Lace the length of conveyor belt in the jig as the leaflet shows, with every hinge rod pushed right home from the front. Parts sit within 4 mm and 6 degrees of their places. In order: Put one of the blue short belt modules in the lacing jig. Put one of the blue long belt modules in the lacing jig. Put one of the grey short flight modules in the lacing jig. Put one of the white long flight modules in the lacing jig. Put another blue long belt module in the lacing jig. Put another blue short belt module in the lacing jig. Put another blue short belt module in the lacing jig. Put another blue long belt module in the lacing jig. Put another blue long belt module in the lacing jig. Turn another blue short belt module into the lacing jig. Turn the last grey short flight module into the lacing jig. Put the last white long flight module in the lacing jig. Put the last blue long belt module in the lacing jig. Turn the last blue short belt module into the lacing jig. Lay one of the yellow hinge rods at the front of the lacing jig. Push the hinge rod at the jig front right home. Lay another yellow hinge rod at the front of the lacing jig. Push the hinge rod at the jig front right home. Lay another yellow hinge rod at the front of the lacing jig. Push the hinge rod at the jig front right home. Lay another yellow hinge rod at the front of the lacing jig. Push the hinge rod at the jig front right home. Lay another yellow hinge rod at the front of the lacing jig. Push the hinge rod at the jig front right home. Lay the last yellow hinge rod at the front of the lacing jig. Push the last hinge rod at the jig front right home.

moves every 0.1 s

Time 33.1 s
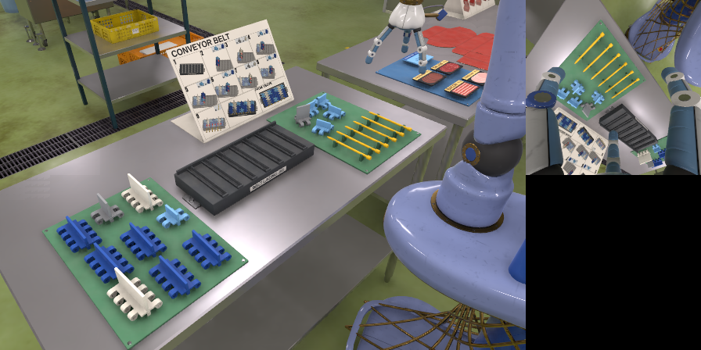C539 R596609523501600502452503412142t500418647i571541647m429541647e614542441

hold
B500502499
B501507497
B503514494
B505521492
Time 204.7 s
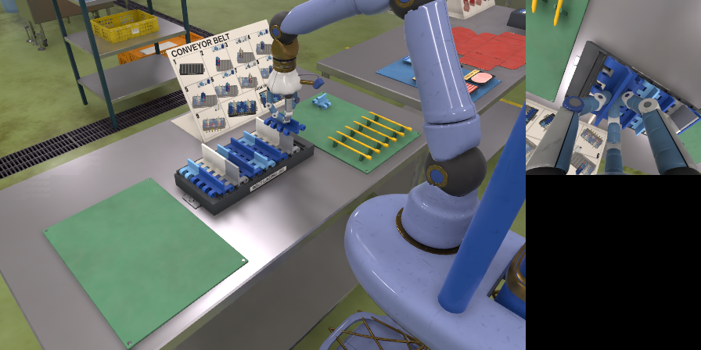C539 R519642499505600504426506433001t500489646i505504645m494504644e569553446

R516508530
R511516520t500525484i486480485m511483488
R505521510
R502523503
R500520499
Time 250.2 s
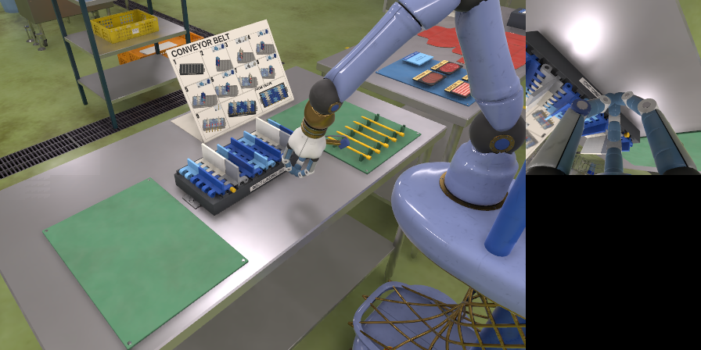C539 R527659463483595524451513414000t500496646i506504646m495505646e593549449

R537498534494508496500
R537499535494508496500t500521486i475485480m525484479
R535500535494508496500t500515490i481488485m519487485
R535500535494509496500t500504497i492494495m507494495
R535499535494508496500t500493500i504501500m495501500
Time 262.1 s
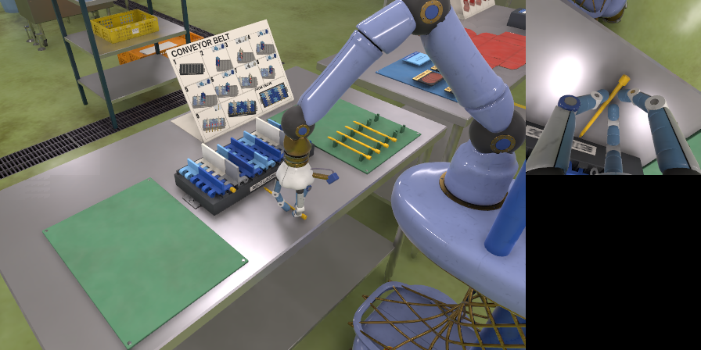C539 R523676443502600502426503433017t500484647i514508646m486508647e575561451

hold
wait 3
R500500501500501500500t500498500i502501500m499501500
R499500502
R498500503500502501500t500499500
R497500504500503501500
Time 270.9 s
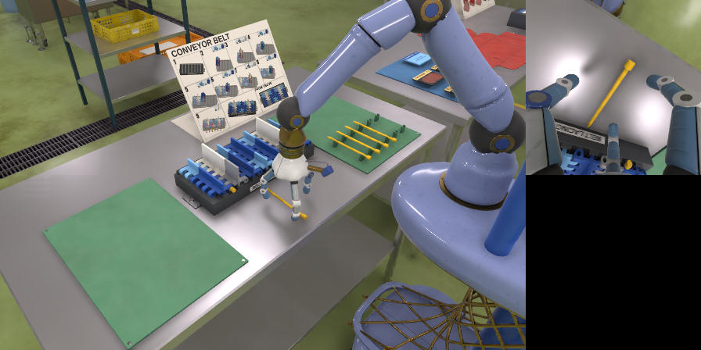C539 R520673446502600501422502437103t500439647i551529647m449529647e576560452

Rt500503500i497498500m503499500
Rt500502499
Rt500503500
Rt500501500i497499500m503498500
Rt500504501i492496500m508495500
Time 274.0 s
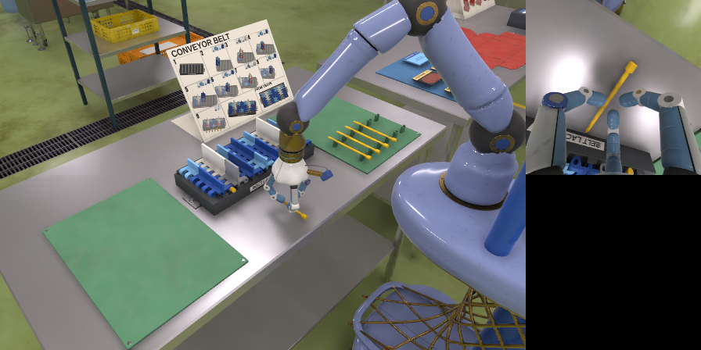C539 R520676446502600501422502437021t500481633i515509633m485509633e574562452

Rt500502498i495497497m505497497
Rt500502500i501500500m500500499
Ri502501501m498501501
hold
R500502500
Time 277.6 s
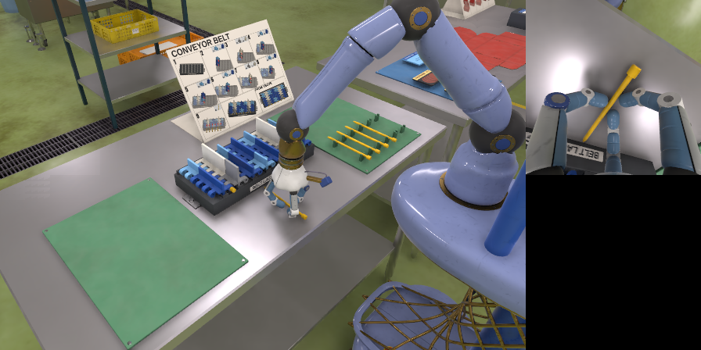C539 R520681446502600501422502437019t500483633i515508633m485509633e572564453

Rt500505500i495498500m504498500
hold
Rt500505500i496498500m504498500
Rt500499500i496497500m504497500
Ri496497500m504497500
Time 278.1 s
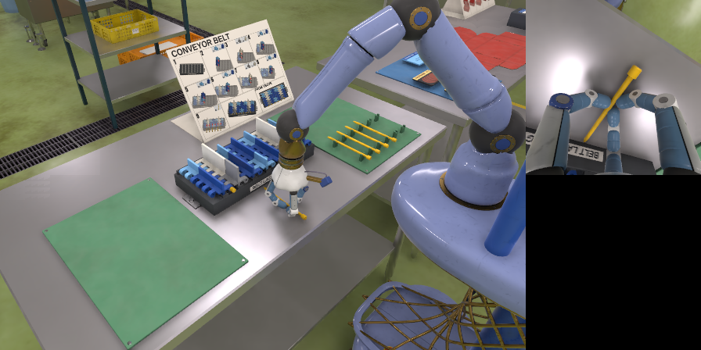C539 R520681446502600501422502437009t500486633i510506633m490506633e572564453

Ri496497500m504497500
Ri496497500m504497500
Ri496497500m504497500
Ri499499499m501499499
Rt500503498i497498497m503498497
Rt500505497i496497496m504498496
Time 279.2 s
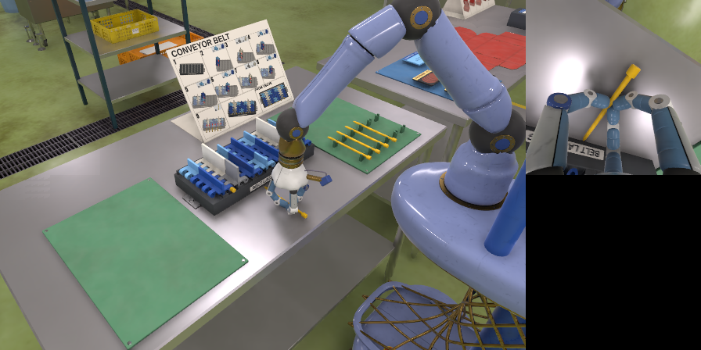C539 R520680446502600501422502437004t500486632i507504632m493504632e572564453

R500494499
R500496500
hold
hold
hold
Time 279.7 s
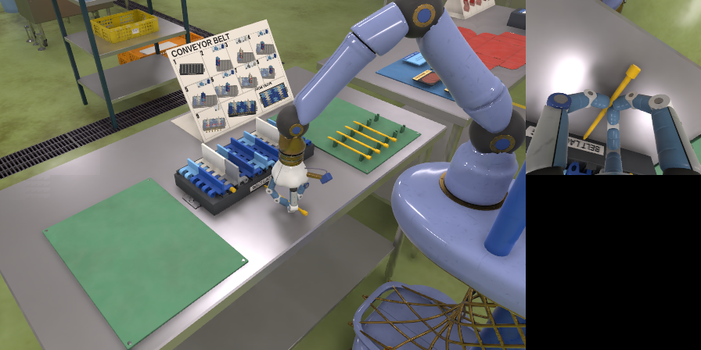C539 R520678446502600501422502437004t500486632i507504632m493504632e573563453

R500496499
R499493498
R498490497501500500500
R497489497501499501500
R495489496501498501500
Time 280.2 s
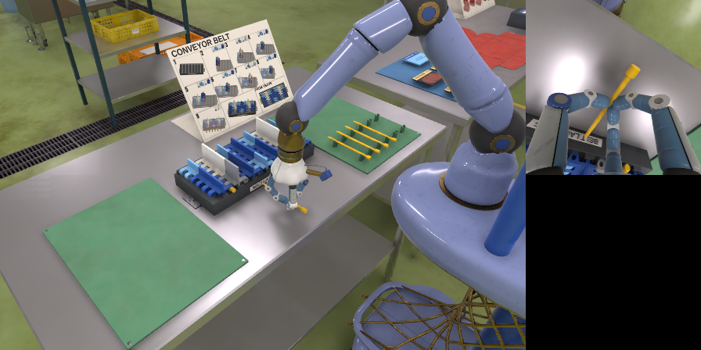C539 R519674445501600502422502437004t500486632i507504632m493504632e575561451

R494490494501498501500
R492492492502498501500
R491494492502498501500
R490496492501498501500
R491497493500498501500
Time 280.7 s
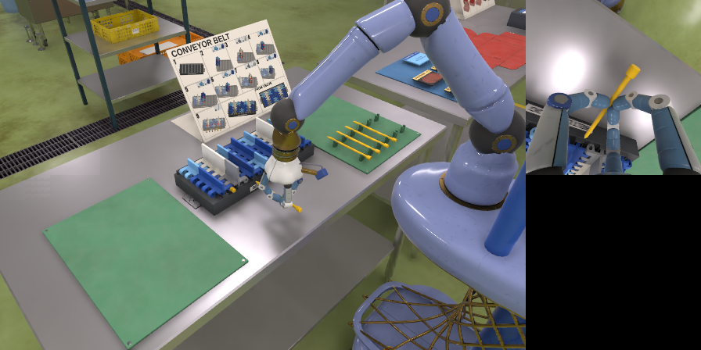C539 R515670442499600505425503434004t500486632i507504632m493504632e574561449

R493498494500499501500
R494499495
R496499496
R497499498
hold
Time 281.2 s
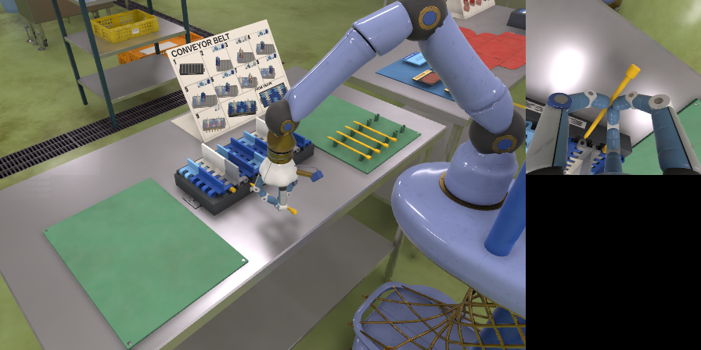C539 R512670439498600505425502433004t500486632i507504632m493504632e573562448

hold
R500500500
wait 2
R498499501501500501500
R497498502
R496499503501501501500
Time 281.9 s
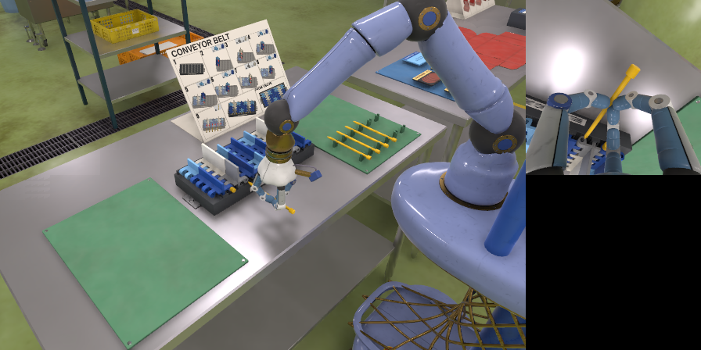C539 R511669440497600506425502434004t500486632i507504632m493504632e573563447

R496500505
R496500505
R496499505
R495499506
R494500507
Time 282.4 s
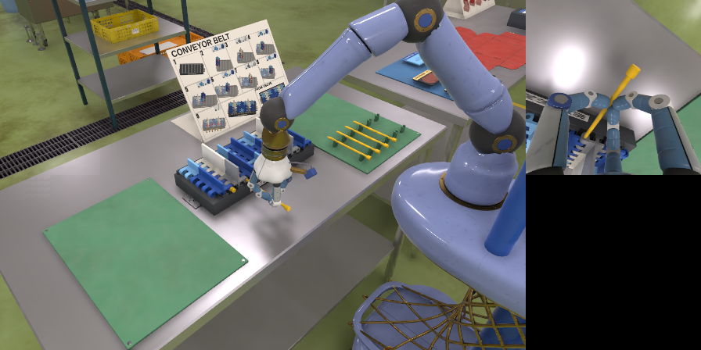C539 R508669442497600506425502434004t500486632i507504632m493504632e572564448

R493500508
R493499508
R493500508
R493500508
R493499507
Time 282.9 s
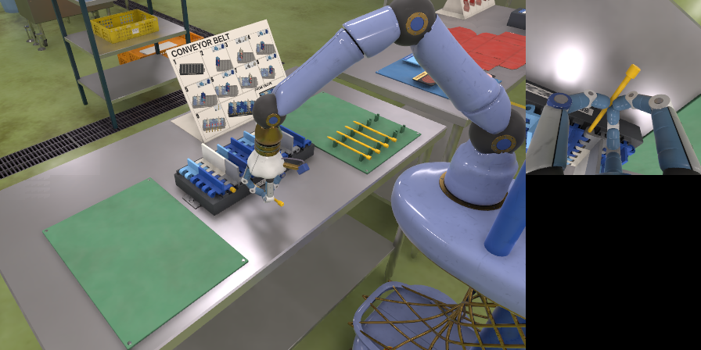C539 R504669447497600506425502434004t500486632i507504632m493504632e570566450

R495499506
R497500504
R498500502
hold
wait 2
R499500501
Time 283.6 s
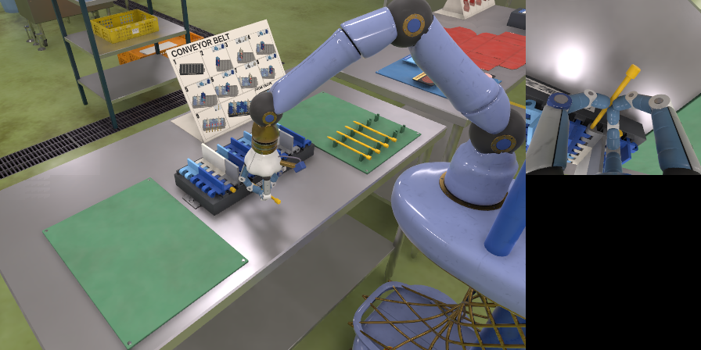C539 R503669448497600506425502434004t500486632i507504632m493504632e569567451

hold
R499501502
Rt500503499
R499500501t500502499i499499498m502499498
Rt500499500i504502499m496502499
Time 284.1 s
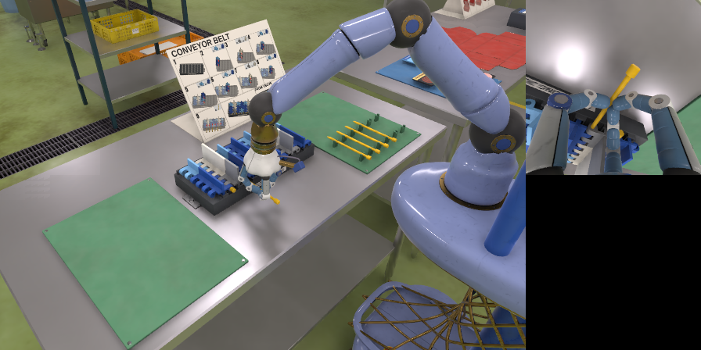C539 R502670449497600506425502434004t500486632i507504632m493504632e568567451

Rt500497500i508504500m492504500
Rt500496501i508504501m492504501
hold
Rt500499500
hold
hold
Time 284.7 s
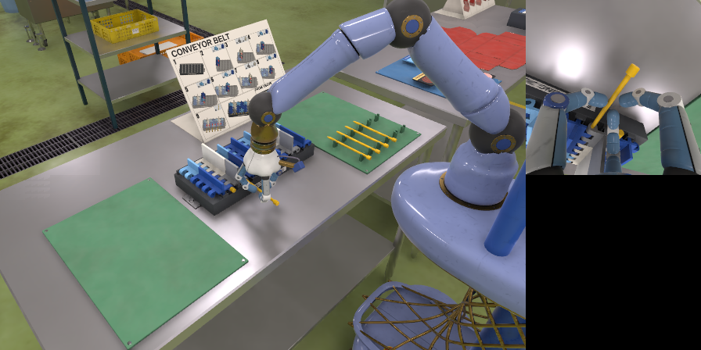C539 R502670449497600506425502434019t500482632i515509633m485509633e568567451

hold
R501493499
R502486499
R504483497501498500500
R505483495502496501500
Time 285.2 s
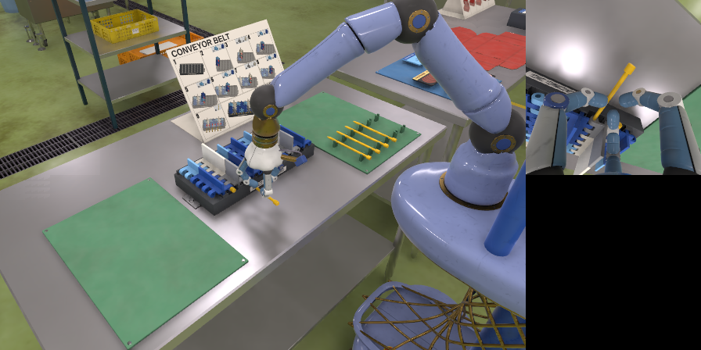C539 R503664448496600507426502433019t500482632i515509633m485509633e571565451

R508486491505493502500
R512491488508489503500t500497500i502501500m498502500
R515496487510486504500t500495500i504503500m496503500
R516498486510486504500t500498500i502501500m498501500
R515499486510486504500t500494500i506503500m495503500
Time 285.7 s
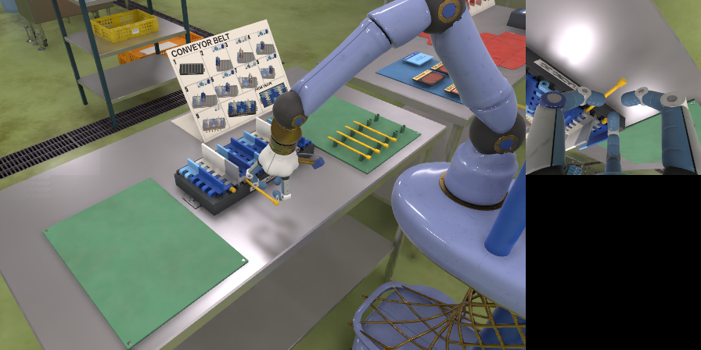C539 R509660442486597521443509419026t500479632i518510633m482511633e579558444

R515500486510486503500t500498500i502501500m498501500
R515500486509486503500t500493500i506504500m494503500
R515499486509487504500t500499500i502501500m498501500
R514499488509488504500t500494501i506503500m494503500
R511499490507490503500t500492504i509505505m491505505
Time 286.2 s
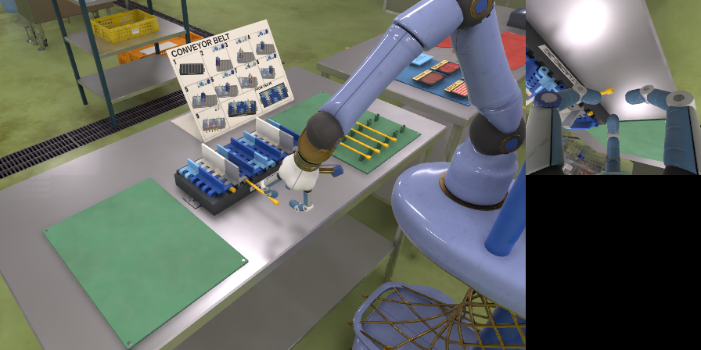C539 R516660436473591532463521409041t500471633i525514633m475514633e586553435

R506500494504495501500t500489507i509506507m491506507
hold
Rt500494504m497502502
Rt500499501
Ri501500500m499500500
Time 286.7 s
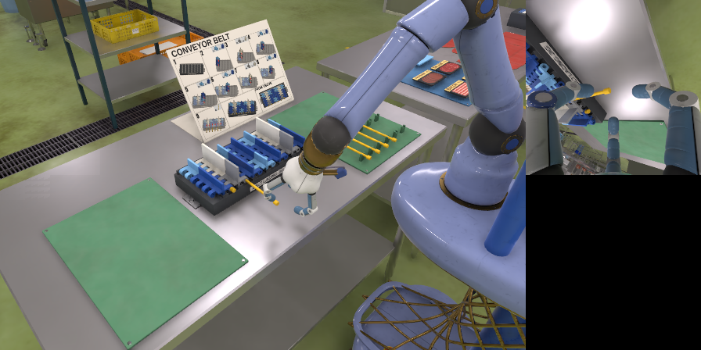C539 R517660435472590533465522409060t500461640i533519640m467519639e587552434

Rt500497502i505503504m495503504
Rt500480507i514508507m486508507
Rt500467508i529516508m471517508
Rt500465503i528516504m473516504
Rt500479499i523513499m478513499
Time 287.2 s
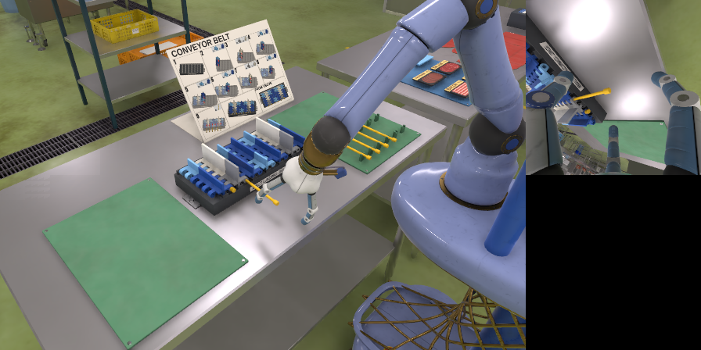C539 R517660435472590533465522409131t500425648i563536649m438536648e587552434

Rt500490499m488507498
Rt500495499m494503499
Rt500496499
hold
Rt500508500i496498500m504498500
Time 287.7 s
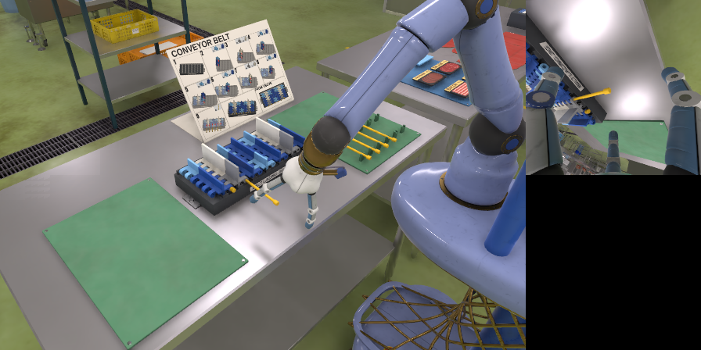C539 R517660435472590533465522409142t500417646i571541647m429541647e587552434

R500502500t500507500m504497500
R500503500t500509500i493496500m507496500
R500504500t500509500i491495500m509495500
R500505501t500503502i494497502m505497502
R500505501t500496500i500500499m499501500
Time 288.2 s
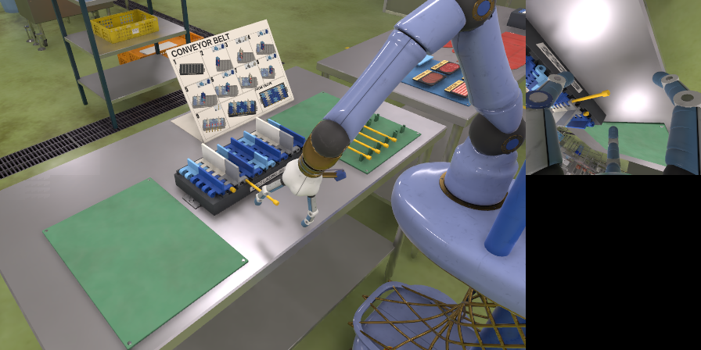C539 R517662435472590533465522409125t500429648i560535648m439535648e586553433

R500505500t500500499i498498499m502499499
R500505500t500508499i492495499m507496499
R500506500t500512500i490494500m508495499
R500505500t500511500i490494500m509495499
R500505500i490494500m509495500
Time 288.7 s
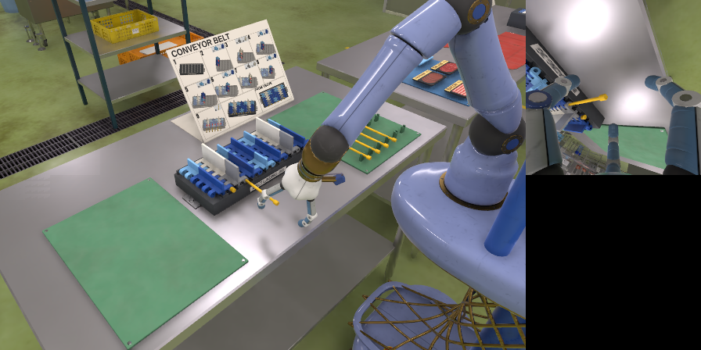C539 R517665435472590533465522409102t500440647i549528647m448530647e585554433

R501505500t500505500i490494500m510494500
R500505500t500505500i490494500m511494500
R500505500t500507500i490494500m510494500
R500504500t500508500i490494500m510494500
R500503501t500509500i489494500m510494500
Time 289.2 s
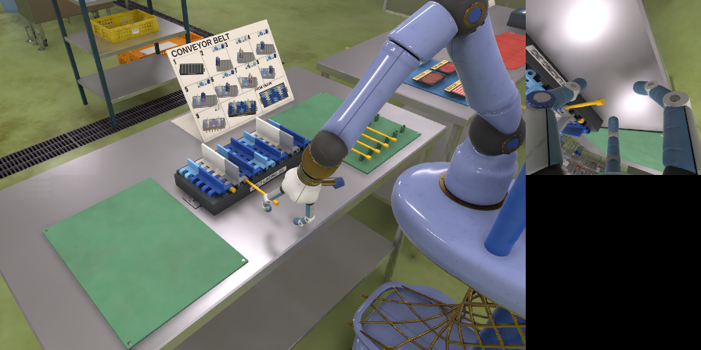C539 R517668435472590533465522409072t500450647i534519647m464521647e583555432

R500502501t500510500i489494500m511494500
R498501502t500512500i489494500m511494500
R498500502t500505500i495497500m505497500
R498500502t500506500i495497500m505497500
R499500502t500506500i495497500m505497500
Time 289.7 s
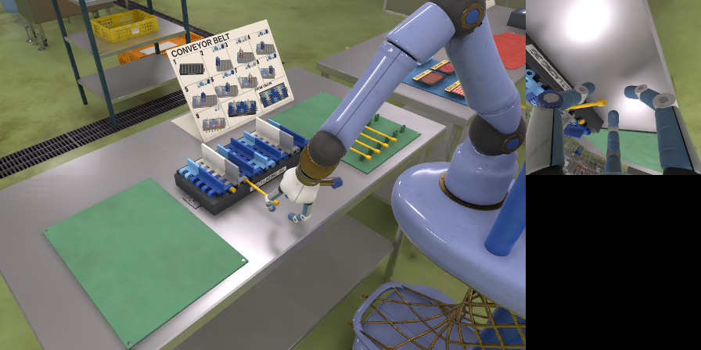C539 R516668436472590533465522409045t500463647i523513647m475515647e582556432

hold
Rt500506500i495497500m505497500
Rt500506500i495497500m505497500
Rt500506500i495497500m505497500
Rt500506500i495497500m505497500
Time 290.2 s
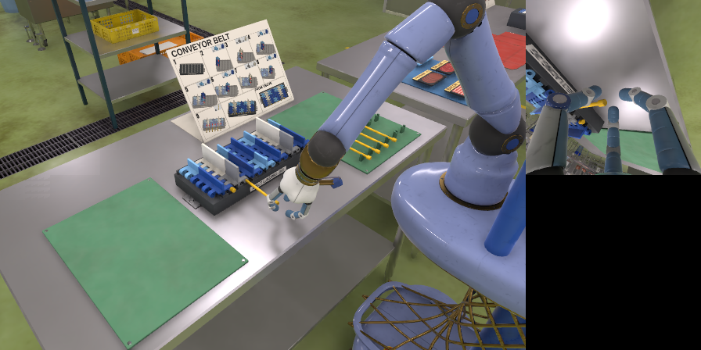C539 R516668436472590533465522409027t500473647i515509647m482510647e582556432

Rt500506500i495497500m505497500
Rt500506500i495497500m505497500
Rt500506500i494497500m505497500
Rt500506500i494497500m505497500
Rt500506499i494497499m505497499
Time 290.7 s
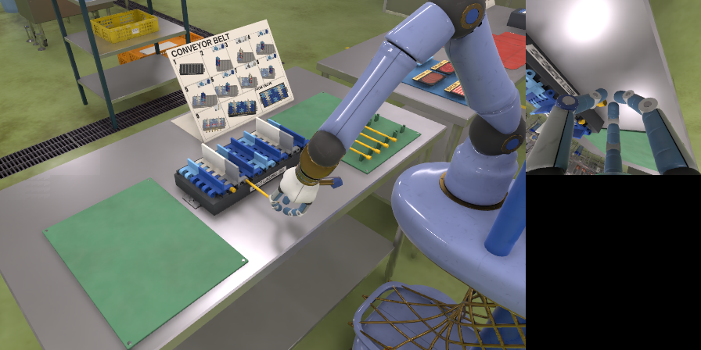C539 R516668436472590533465522409010t500482647i507504647m490506647e582556432

Rt500506499i495497499m505497499
Rt500505500m505497500
Rt500504501
Rt500504500m505498499
Rt500506500
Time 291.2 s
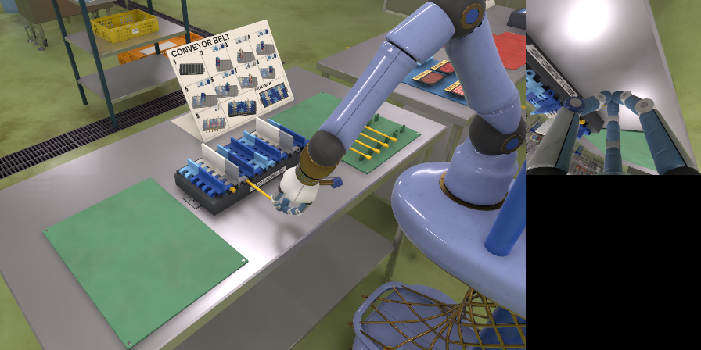C539 R516668436472590533465522409001t500489647i506502648m493503648e582556432

Rt500506500
Rt500506500
Rt500507497i490495495m510494495
Rt500512492i483490489m517490489
Rt500516490i479488485m521487485
Rt500522485i472484476m528484476
Rt500523485i471484475m529483475
R498500501i471484475
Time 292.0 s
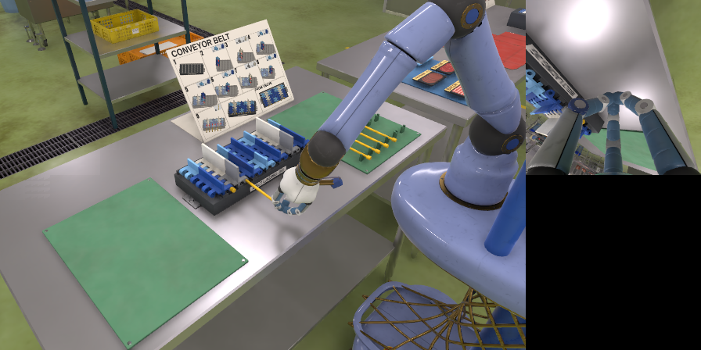C539 R516668436472590533465522409000t500494646i505503647m495503647e582556432

R496500503
R496500504
R496500504
R496499504
R497499504
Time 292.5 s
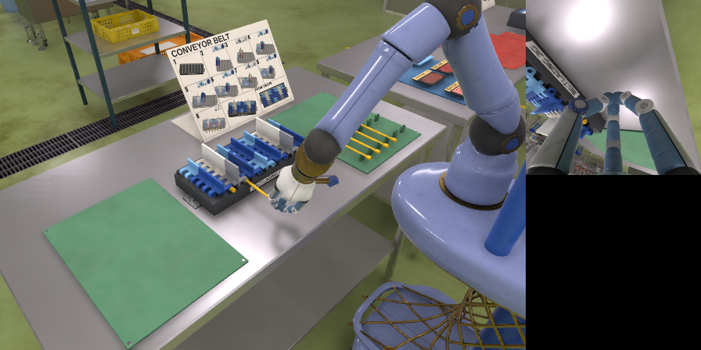C539 R514668438472590533465522409000t500494646i505503647m495503647e581557433

R497499504t500520488i474485479m526485479
R496499504t500518489i476487482m524486482
R496499504t500512494i483491489m516490489
R497499504t500511494i485492490m515491490
R497499504
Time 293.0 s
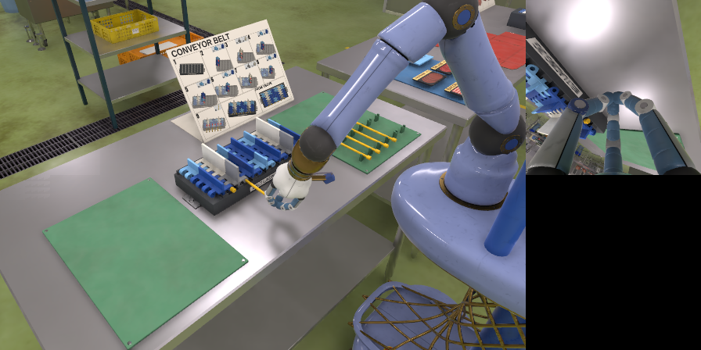C539 R512668440472590533465522409000t500493647i506503648m495503647e580557434

R497499504t500514492i482490487m518490487
R497499504t500516491i479488485m521488485
R497499504t500518489i476487482m523487482
R496500504t500520488i474486480m525485480
R496500505t500522486i472484477m528484477
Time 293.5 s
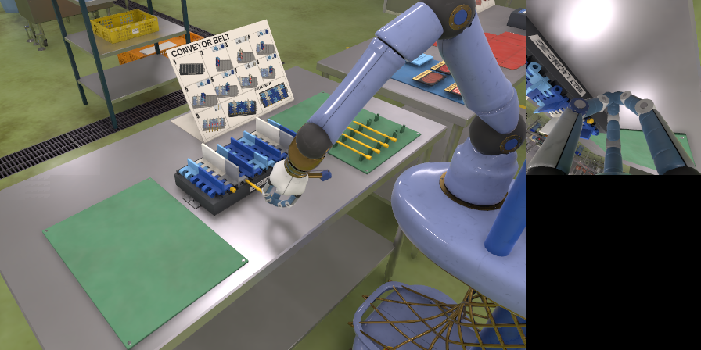C539 R510668442472590533465522409000t500493647i505503647m495503647e579557436

R496499505t500522485i471484475m529483475
R497499504t500517490i477487483m523487483
R497499504
R497499504t500514492i480489486m519489486
R497499504t500515491i479489485m520488485
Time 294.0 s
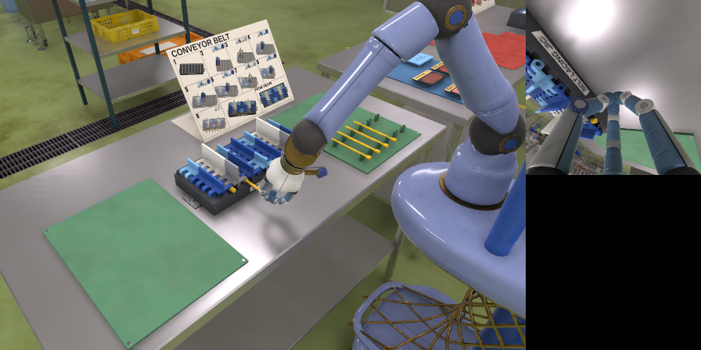C539 R508667444472590533465522409000t500494647i506503647m495503647e579558437

R497499504i479488485m521488485
R496500504i478488484m521487484
R496500504t500516491m522487484
R496499504t500517490i477488483m522487483
R497499504t500518489i476487482m524486482
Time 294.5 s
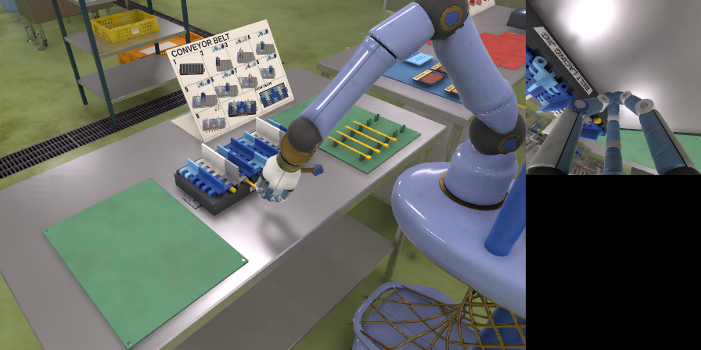C539 R506667446472590533465522409000t500493647i506503647m495503647e578559438

R497500504i475486481m524486481
R496500504t500520487i473485478m526485478
R496500504t500522485i471484475m529483475
R496500504
R496500504
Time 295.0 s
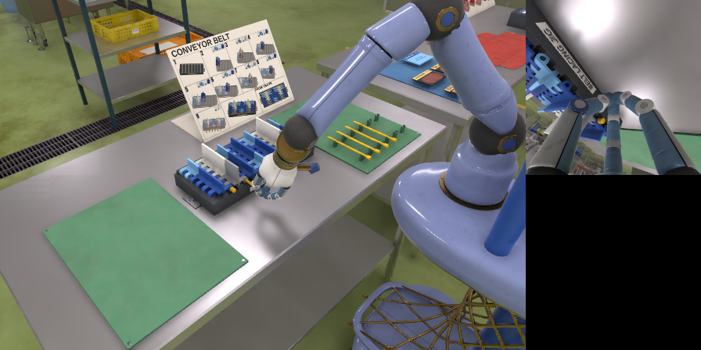C539 R504667449472590533465522409000t500494646i505503647m495503647e577559439

R497500504
R497499504
R497499504
R496500504
R496500504
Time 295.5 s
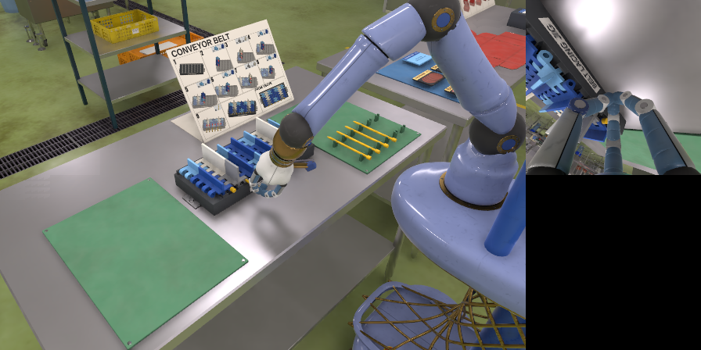C539 R502667451472590533465522409000t500494646i505503647m495503647e576560440

R496499504
R497499504
R497500503
R496500503
R496500503
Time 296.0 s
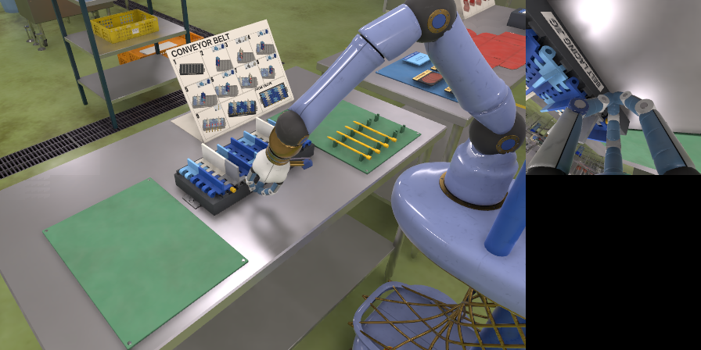C539 R500667453472590533465522409000t500494646i505503647m495503647e574561441

R497500504
R497500504
R496500504
R496499504
R497499504
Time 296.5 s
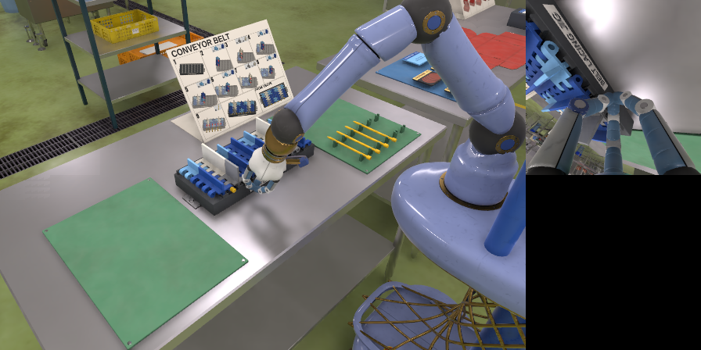C539 R498667455472590533465522409000t500494646i505503647m495503647e573562443

R497500504
R496500504
R496500504
R497500504
R497500504
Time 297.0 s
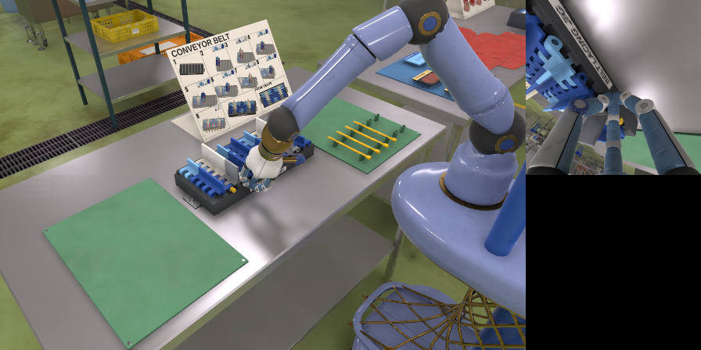C539 R496667457472590533465522409000t500494646i505503647m495503647e572563444

R497500504
Rt500519488i474485479m526485479
R498499502t500520487i472484477m527484477
Rt500521486i471484475m528483476
hold
R499500501
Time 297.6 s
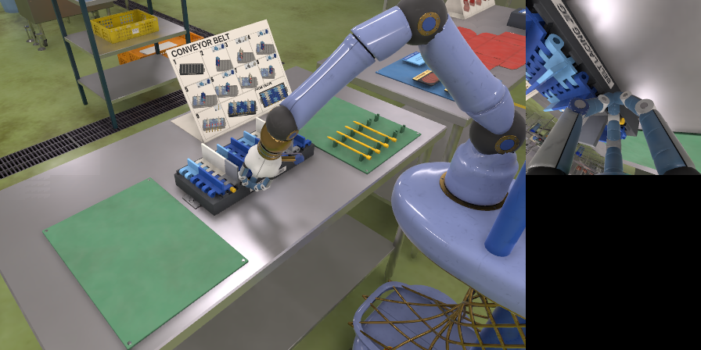C539 R496667457472590533465522409000t500494646i505503647m495504647e572563444

R504499496
R510497490
R519496486
R525494487
R532492497498502499500
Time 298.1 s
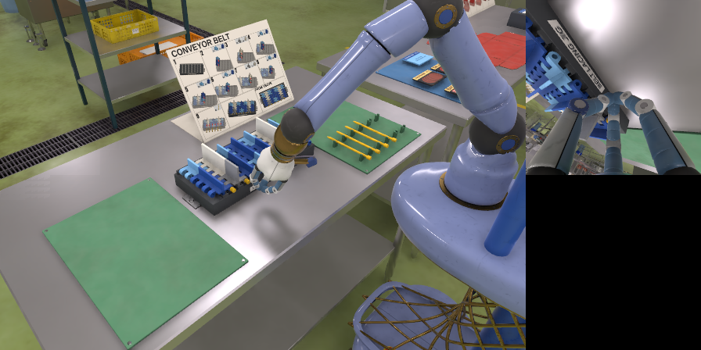C539 R505665452471590533465522409000t500494646i505503647m495503647e577559441

R538491510495505497500
R540490520494508496500
R539489525493509496500
R539490528493509495500
R539492530493509495500
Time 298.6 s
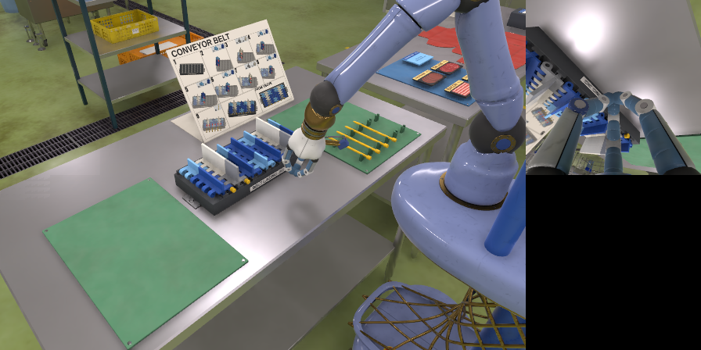C539 R526660464481595526453514413000t500494646i505503647m495503647e592549448

R539494531493510495500
R539495533493510495500i471484476
R537497534493510495500t500516490i478488483m521487483
R536499535492510495500t500506496i491495493m509494493
R535500534493509496500t500494500i504503499m495502499
